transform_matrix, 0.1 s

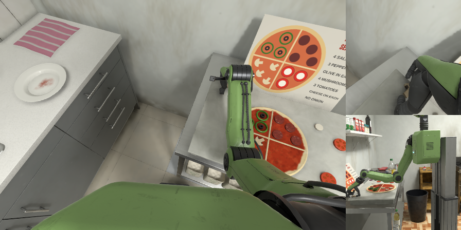R 616 -185 954, 0 0 -100, 100 -8 0, 28, tips 15 17 107, 16 77 107, 6 44 74, -10 40 66. Camera 114 4 1586, 47 3 -88, 7 -100 0
matrix: 0.084 0.996 -0.001 0.616 0.996 -0.084 -0.001 -0.185 -0.001 -0.001 -1.000 0.954; gripper: 0.028; thumb: 0.015 0.017 0.107; index: 0.016 0.077 0.107; middle: 0.006 0.044 0.074; ring: -0.010 0.040 0.066

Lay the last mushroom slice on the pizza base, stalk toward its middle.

matrix: 0.093 0.996 0.003 0.616 0.996 -0.093 0.004 -0.185 0.004 0.003 -1.000 0.954; thumb: 0.016 0.017 0.107; middle: 0.006 0.044 0.075; ring: -0.010 0.040 0.067
